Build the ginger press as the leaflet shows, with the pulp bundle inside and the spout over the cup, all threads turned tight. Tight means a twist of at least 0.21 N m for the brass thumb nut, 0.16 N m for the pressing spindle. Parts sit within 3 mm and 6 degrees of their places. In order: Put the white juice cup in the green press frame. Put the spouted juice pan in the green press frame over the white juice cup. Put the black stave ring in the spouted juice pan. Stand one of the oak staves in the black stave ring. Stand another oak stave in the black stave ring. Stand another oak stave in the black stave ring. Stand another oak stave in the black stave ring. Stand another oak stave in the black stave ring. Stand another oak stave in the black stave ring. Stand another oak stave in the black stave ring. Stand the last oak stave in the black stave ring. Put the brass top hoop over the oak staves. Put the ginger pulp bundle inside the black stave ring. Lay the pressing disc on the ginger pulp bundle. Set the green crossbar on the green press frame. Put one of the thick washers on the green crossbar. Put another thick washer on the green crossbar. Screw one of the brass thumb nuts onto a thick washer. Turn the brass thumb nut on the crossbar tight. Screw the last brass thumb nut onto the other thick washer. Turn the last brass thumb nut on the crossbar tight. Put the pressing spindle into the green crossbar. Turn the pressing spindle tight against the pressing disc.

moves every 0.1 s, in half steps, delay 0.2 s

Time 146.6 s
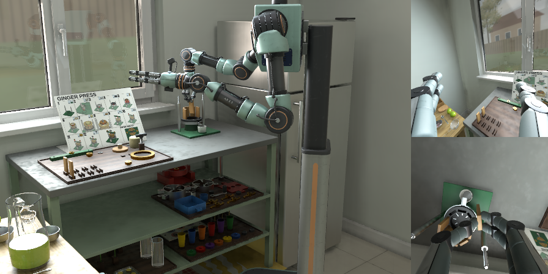C515 R478609865503600497440499420002t500490645i512509647m488510646e547564833 L437555690403492524523518596126t500575645i512426647m488426647e564589653

R491530542499440507500
R495530530500454506500
R497524516502470504500
R500512506503484503500
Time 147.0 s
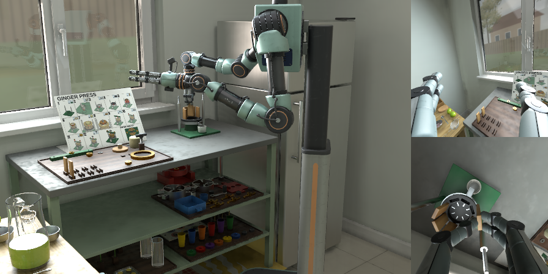C515 R476615873501600496473496404002t500490645i512509647m488510646e544561834 L437555691403492524523518596126t500575645i512426647m488426647e564589653

hold
hold
hold
R501498498
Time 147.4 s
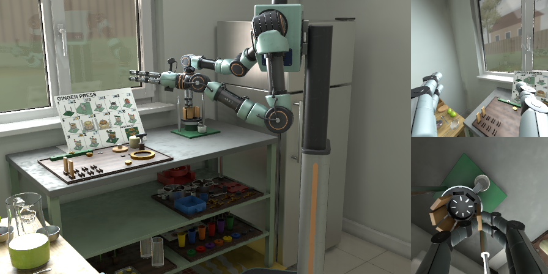C515 R476618875499600497487497401002t500490645i512509647m488510646e543561834 L437555691403492524523518596126t500575645i512426647m488426647e564589653

R502502501499502502500
R503504505497504500500
R505504507497504500500
R505506507497504500500
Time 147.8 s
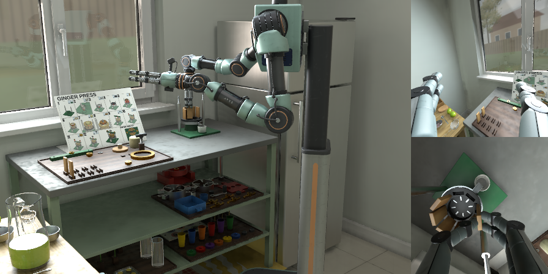C515 R476619876499600497487496401002t500490645i512509647m488510646e543561834 L437555691403492524523518596126t500575645i512426647m488426647e564589653

R505506504499504502500
R503508503
R501508498
R501510498
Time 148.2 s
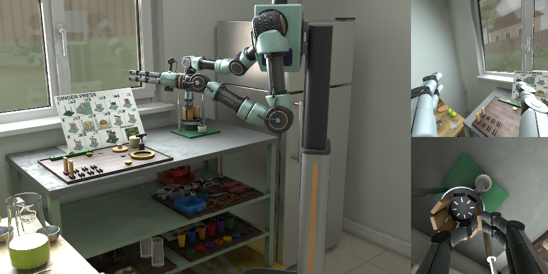C515 R476621877499600495484495401002t500490645i512509647m488510646e543559835 L437555691403492524523518596126t500575645i512426647m488426647e564589653

R503508497
R503510497
R503510497
R501508498
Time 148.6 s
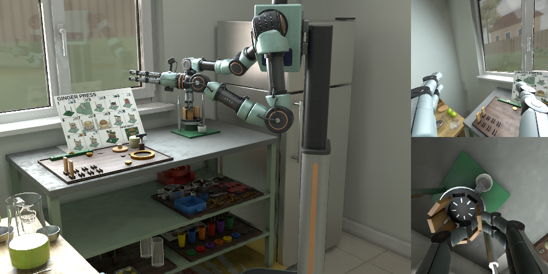C515 R476623877498600495484495401002t500490645i512509647m488510646e542559835 L437555691403492524523518596126t500575645i512426647m488426647e564589653

R501504498
hold
hold
hold
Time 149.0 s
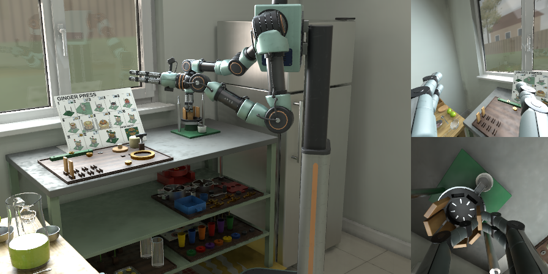C515 R476625877498600495484495401002t500490645i512509647m488510646e542559834 L437555691403492524522518596126t500575645i512426647m488426647e564589653

hold
Rt500513494i500489495m500489495
Rt500503499i500497499m500497499
Rt500499500i500501500m500501500
Rt500498500i500502500m500502500
Rt500497500i500503500m500503500
Rt500497500i500503500m500503500
Rm500503500
Ri500503500
Rt500499500
Rt500499500
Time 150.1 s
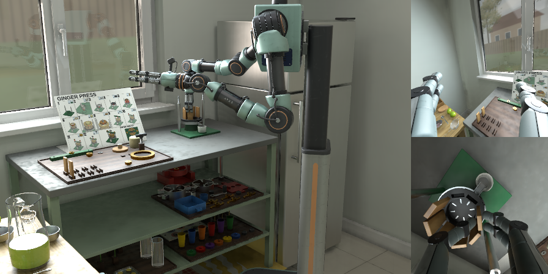C515 R476625877498600495484495401012t500485645i512514647m488515647e542559834 L437555691403491524522518596126t500575645i512426647m488426647e564589653

R501490498t500498500i500502500m500501500
R501472498
R503456497500502500500m500501500
R502458491501510498500t500499500
R501472483501522498500
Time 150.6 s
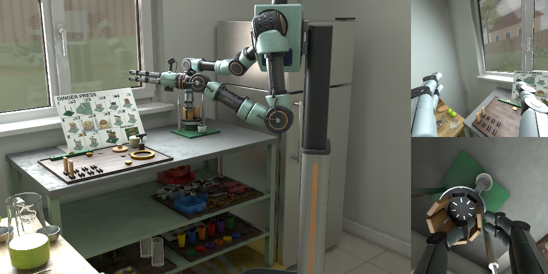C515 R476622877498600495484495401015t500483645i512516647m488515647e542559834 L437555691403492524523518596126t500575645i512426647m488426647e564589653

R500486469503540497500
R499498457503558497500
R497510445504574495500
R498520443504576495500
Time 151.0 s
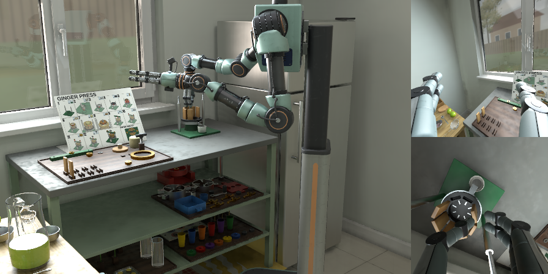C515 R476617873499600497463497407016t500483645i512516647m488516647e544561834 L437555691403491524522518596126t500575645i512426647m488426647e564589653

R500522450504566498500
R501516464503548500500
R503508481500526500500
hold
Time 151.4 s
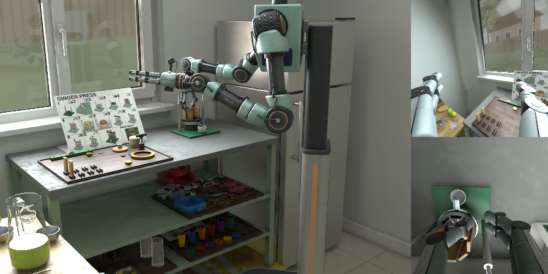C515 R475621863500600500424500435016t500483645i512516647m488516647e546567829 L437555690403492524522518596126t500575645i512426647m488426647e564589653

hold
hold
B501501501
B504504508
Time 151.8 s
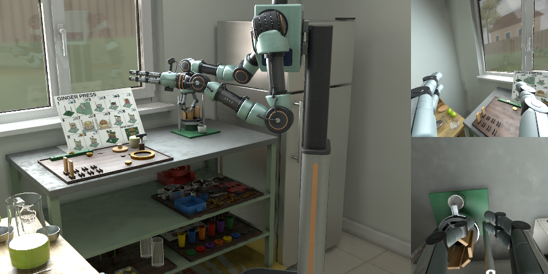C515 R475622862500600500420500440016t500483645i512516647m488516647e547569828 L437555691403491524522518596126t500575645i512426647m488426647e564589653

B511509520
B518515533
B525521545
B531527556
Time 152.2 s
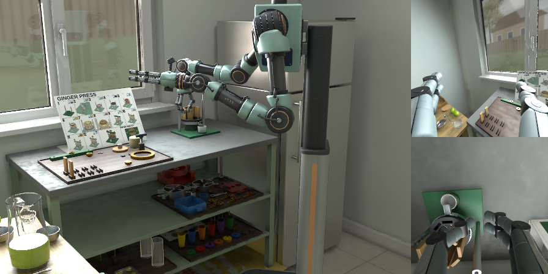C515 R471622859500600499421500439016t500483645i512516647m488516647e542568826 L437555687403491522520518596126t500575645i512426647m488426647e564590652

B536531565
R500496494 B539535572
B541538577
R507494498502500501500 B542540581
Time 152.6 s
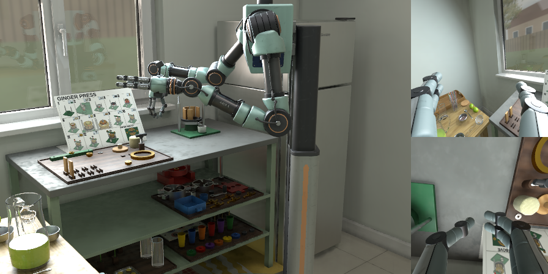C515 R431622827501600499433500426016t500483645i512516647m488516647e513568810 L428556651400492505503518598126t500575645i512426647m488426647e561589641

R505496497 B542539581
B542539581
B540537577
B538535572
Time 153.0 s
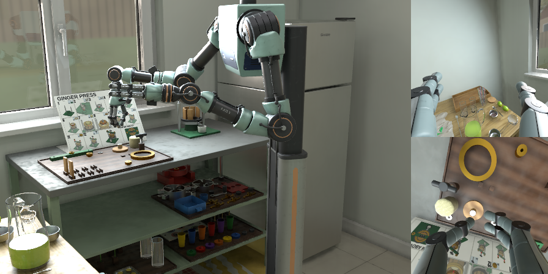C515 R392622776500600500452500412016t500483645i512516647m488516647e476569780 L429555605402492482481518597126t500575645i512426647m488426647e560589626

B534530563
B529525554
B523520543
B516514531
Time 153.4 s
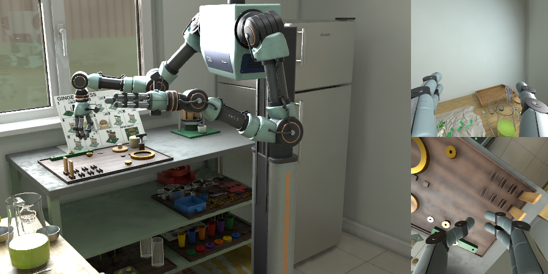C515 R367622726500600501470501405017t500483645i512517647m488516647e448569745 L437556565407492463462518591126t500575645i512426647m488426647e562589612

B510509519
hold
hold
hold
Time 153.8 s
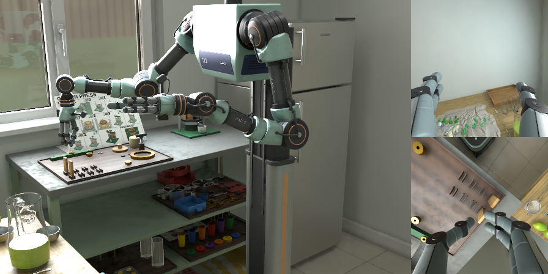C515 R361622705500600501478501402017t500483645i512517647m488516647e438569727 L444556550411492456455518588126t500575645i512426647m488426647e565589605

hold
hold
hold
hold
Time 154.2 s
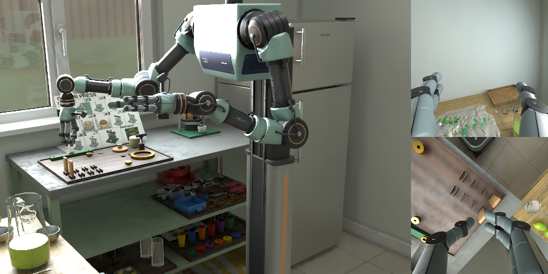C515 R361622706500600500478500403017t500483645i512517647m488516647e438569727 L443555552411491456455518587126t500575645i512426647m488426647e564589605

hold
hold
hold
R493506502500526500500
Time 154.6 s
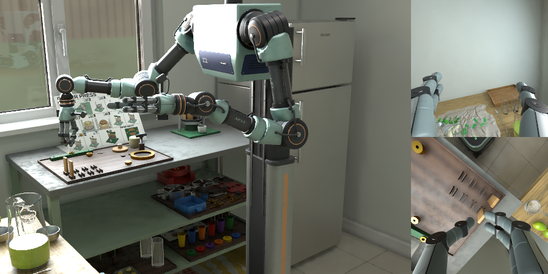C515 R361622706500600500478500403017t500483645i512517647m488516647e437569726 L443555551411492456455518587126t500575645i512426647m488426647e564589605

R482516500500554500500
R474524499500574500500
R473528501500580500500
R479530500500568503500
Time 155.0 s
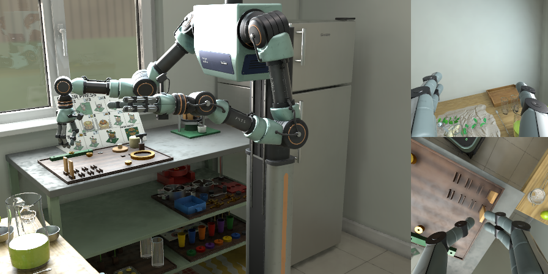C515 R358625706500600500455500411017t500483645i512517647m488516647e436568725 L443555551411491456455518587126t500575645i512426647m488426647e564589605

R486528501500548503500
R494516500500526503500
R500502500500510500500
R504498501500502500500
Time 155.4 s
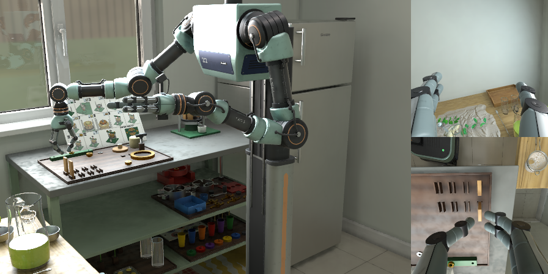C515 R354631706500600500422500438017t500483645i512517647m488516647e432564720 L443555551411492456455518587126t500575645i512426647m488426647e564589605

hold
hold
R502514501
R503530500
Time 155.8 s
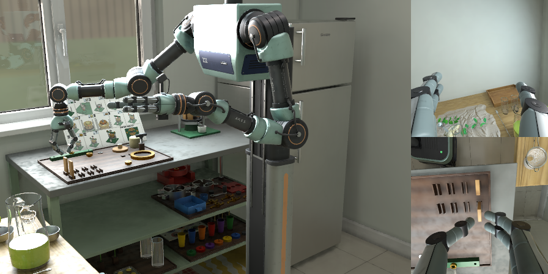C515 R354631706500600500420500440017t500483645i512517647m488516647e432564720 L443555551411492456455518587126t500575645i512426647m488426647e564589605

R501534498
R501526498
R501516498
hold
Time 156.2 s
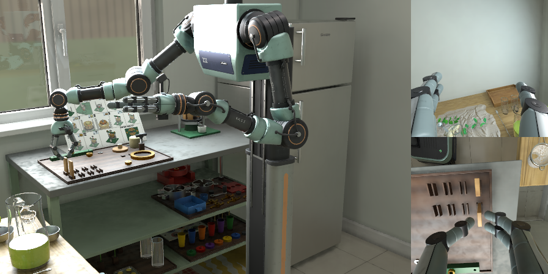C515 R353637706500600500420500440017t500483645i512517647m488516647e431563718 L443555551411492456455518587126t500575645i512426647m488426647e564589605

hold
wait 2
R503498500t500505500i500494500m500495500
hold
R503498500t500505500i500494500m500495500
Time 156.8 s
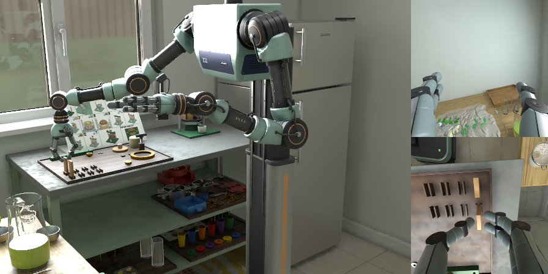C515 R353639706500600500420500440017t500483645i512517647m488516647e430562717 L443555551411491456455518587126t500575645i512426647m488426647e564589605

Rt500505500i500494500m500494500
Rt500505500i500494500m500494500
Rt500501499i500498499m500499499
Rt500508496i500493497m500494497
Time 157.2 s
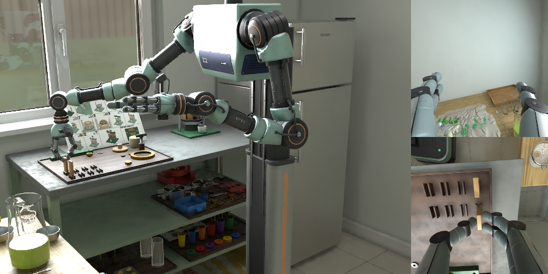C515 R353639706500600500420500440006t500488646i512511647m488511647e430562717 L443555551411492456455518587126t500575645i512426647m488426647e564589605

Rt500516492i500488494m500488494
Rt500521489i500484492m500484492
Ri500484492
Ri500483492m500484493
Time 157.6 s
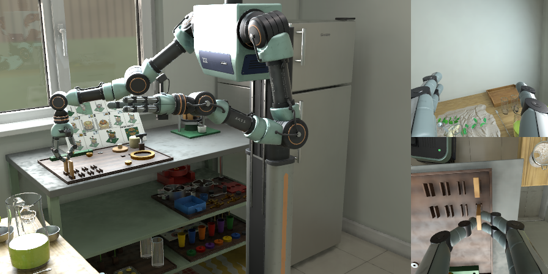C515 R353639706500600500420500440003t500489645i512509647m488509647e430562717 L443555551411492456455518587126t500575645i512426647m488426647e564589605

hold
hold
R503486500
R504472501
R506452505500498500500
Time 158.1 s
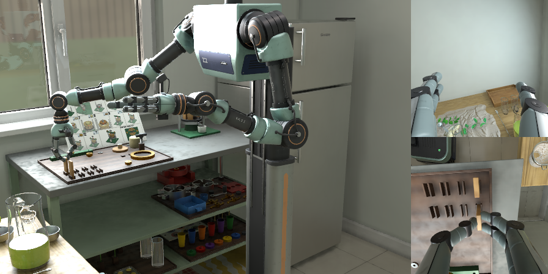C515 R353639706500600500420500440002t500489645i512509647m488509646e430562717 L443555551411491456455518587126t500575645i512426647m488426647e564589605

R511438509500496500500
R525428523499490502500
R543424536499484502500
R554426548502478501500
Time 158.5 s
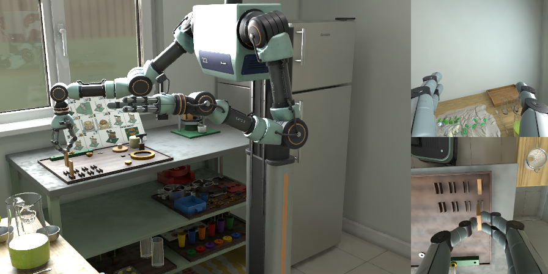C515 R354629707500600500422500438002t500490645i512509647m488509646e432564721 L443555551411491456455518587126t500575645i512426647m488426647e564589605

R557430551502476501500
R549448541503480500500
R537462531503484500500
R521478515
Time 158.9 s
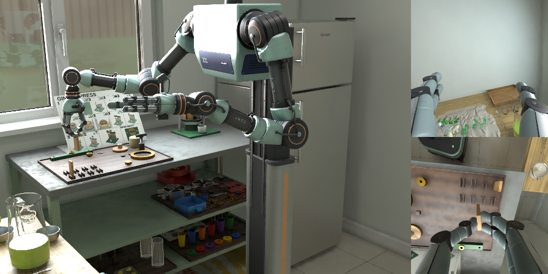C515 R365615717498600501432499427002t500490645i512509647m488509646e440568738 L443555551411491456455518588126t500575645i512426647m488426647e564589605

R509490505
hold
hold
hold
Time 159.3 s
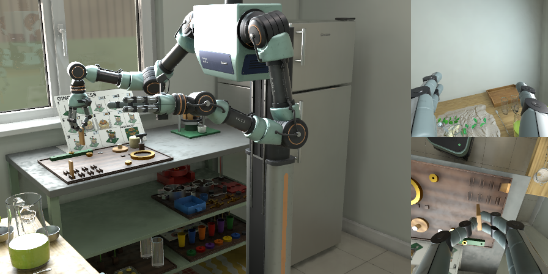C515 R368611719498600502436500423002t500490645i512509647m488509646e443567745 L443555551411492456455518587126t500575645i512426647m488426647e564590605

B497497494
B490492483
B483487469
B476482457
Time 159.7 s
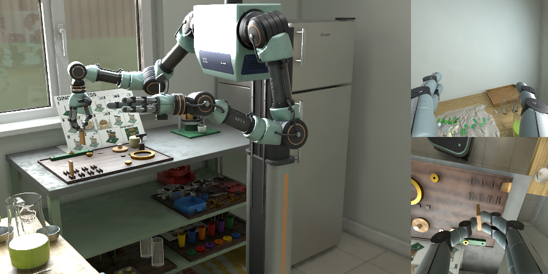C515 R369611722498600502435500424002t500490645i512509647m488509646e444567746 L442556552410492457456517588126t500575645i512426647m488426647e564589605

B469476445
B463472437
B459470430
B455468423
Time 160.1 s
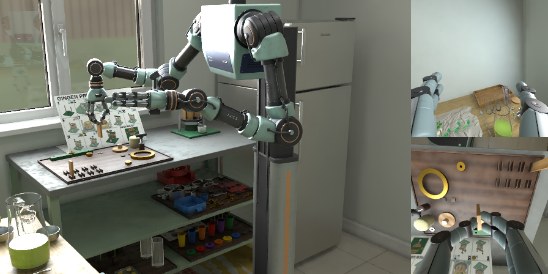C515 R383611755498600502425500433002t500490645i512509647m488509646e458567767 L434555577405492469468518593126t500575645i512426647m488426647e562589613

B453467419
B453467418
B453467418
B456469423
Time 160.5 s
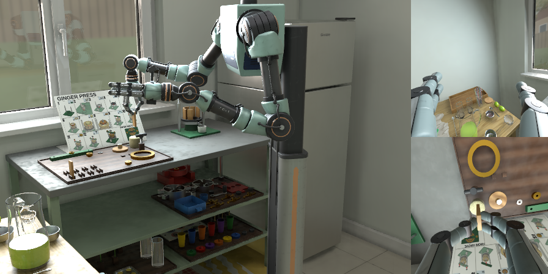C515 R411611800499600502414500449002t500490645i512509647m488509646e490567800 L427555616401492487486518597126t500575645i512426647m488426647e559589628

B458471427
B463473435
B468476443
B475481455
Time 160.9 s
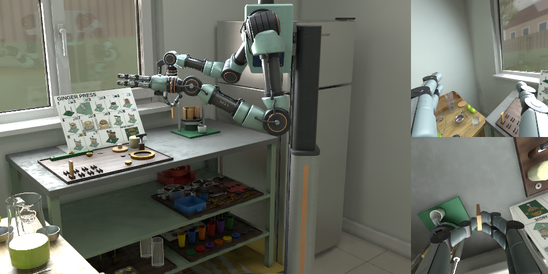C515 R460611849499600502404500471002t500490645i512509647m488509646e531567826 L430555667401491512510518598126t500575645i512426647m488426647e560589643

B480485465
B488491479
B496496491
hold
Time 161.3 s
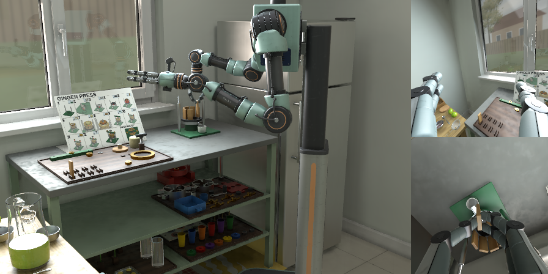C515 R488611868499600502401499483002t500490645i512509647m488509646e559567838 L436555691403491524522518596126t500575645i512426647m488426647e562590653

hold
hold
hold
hold
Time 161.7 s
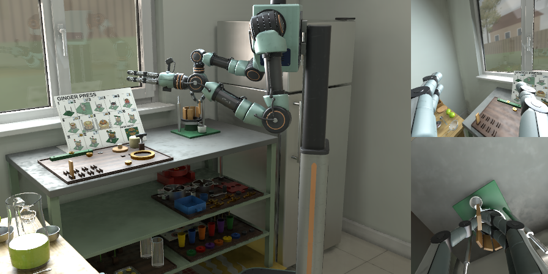C515 R488611868500600502401500484002t500490645i512509647m488509646e562567839 L435556692403492525523518596126t500575645i512426647m488426647e562589654

hold
hold
hold
hold
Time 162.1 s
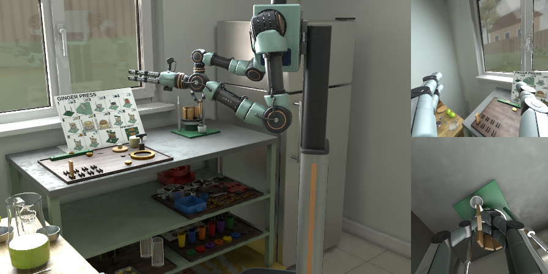C515 R489611869499600502401500484002t500490645i512509647m488509646e563567839 L436555692404491525523518596126t500575645i512426647m488426647e563589654

R502498504500502500500
R504506532499514502500
R505514562497528503500
R504522576496534505500
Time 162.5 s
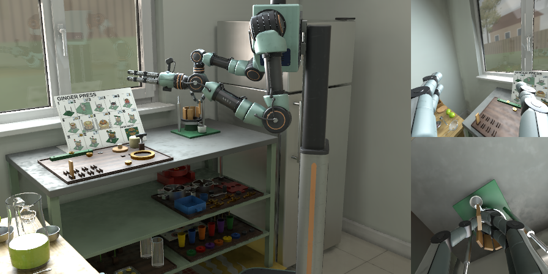C515 R489611869500600502401500485002t500490645i512509647m488509646e562567839 L436555692403492525523518596126t500575645i512426647m488426647e563590654

R503524571498534506500
R503524549500524503500
R504520527502514501500
R502512507502506501500
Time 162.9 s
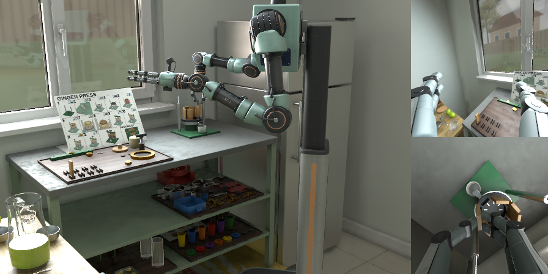C515 R489616884497600500400497508002t500490645i512509647m488509646e559562842 L436555692403492525523518596126t500575645i512426647m488426647e563589654

hold
hold
hold
hold
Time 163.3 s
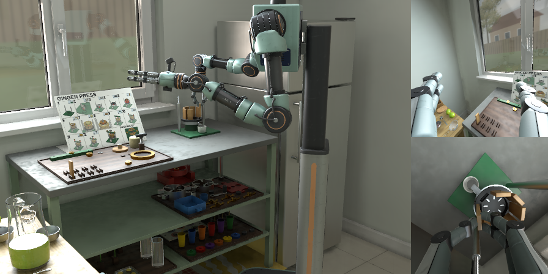C515 R489619886497600500401497512002t500490645i512509647m488509646e558562842 L436555692403491525523518596126t500575645i512426647m488426647e563589654

R499500502
R496504502499502502500
R494506500
R496508499500502503500
R498508499
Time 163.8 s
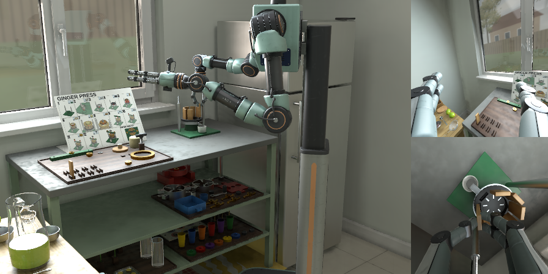C515 R489619887496600500401496513002t500490645i512509647m488509646e557561842 L436555692403492525523518596126t500575645i512426647m488426647e563589654

R503510497
R503508497
R503510497
R501510498
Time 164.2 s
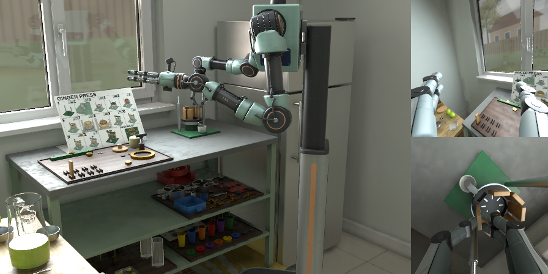C515 R488622887495600500401495514002t500490645i512509647m488509646e557562842 L436555692403491525523518596126t500575645i512426647m488426647e563589654

R501508498
R501506498
R501504498
hold
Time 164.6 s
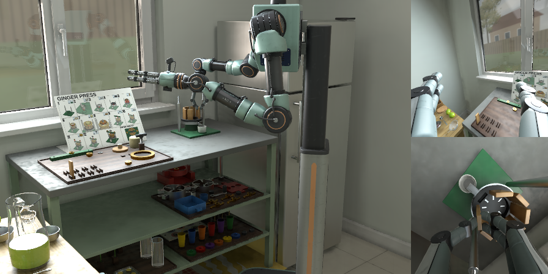C515 R488624887495600500401495514002t500490645i512509647m488509646e556562841 L436555692403492525523518596126t500575645i512426647m488426647e563589654

hold
Rt500518491i500485493m500485493
Rt500508496i500493497m500493497
Rt500499500i500501500m500501500
Rt500498500i500502500m500502500
Rt500498500i500503500m500503500
Rt500497500i500504500m500504500
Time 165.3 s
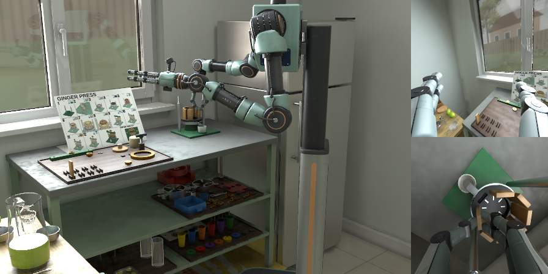C515 R488625887495600500401495514004t500488645i512509647m488510647e556562841 L436555692403492525523518596126t500575645i512426647m488426647e563589654

Rt500497500i500503500m500503500
Rt500498500i500503500m500503500
hold
R503480497t500498500i500502500m500502500
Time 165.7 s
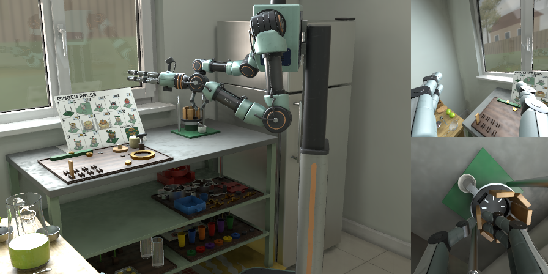C515 R488625887495600500401495514012t500485645i512514647m488514647e556562841 L436555692403492525523518596126t500575645i512426647m488426647e563589654

R503456497
R499448486503496500500
R495458469507488498500
R488474437514476496500
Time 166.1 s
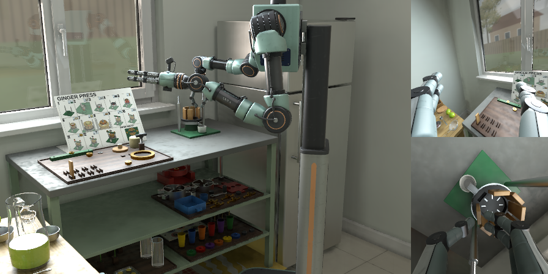C515 R488620887495600501401495514016t500483645i512515647m488516647e557562842 L436555692403492525523518596126t500575645i512426647m488426647e563589654

R479492404522464495500
R477508391525460495500
R481514405522466495500
R489512438514480496500
